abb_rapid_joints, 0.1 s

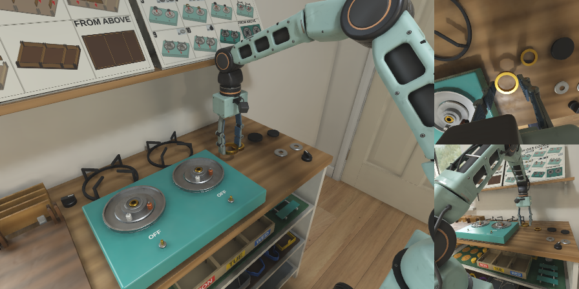R joints 21 44 27 76 -20 65 8, 617 -50 848, 0 0 -100, 0 -100 0, 59. Torso joints 231. Base. Camera 101 426 1291, 66 -53 -53, -64 -77 -2
MoveAbsJ [21.2,43.5,27.1,76.0,-20.3,65.2,7.9], vmax, fine, tool0;
g_MoveTo 59.0;
Set_torso [231.4];
Set_base [0.0,0.0,0.0];

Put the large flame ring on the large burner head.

MoveAbsJ [19.9,42.0,27.4,76.1,-19.7,66.5,9.3], vmax, fine, tool0;
g_MoveTo 49.5;
Set_base [0.0,-0.1,0.0];
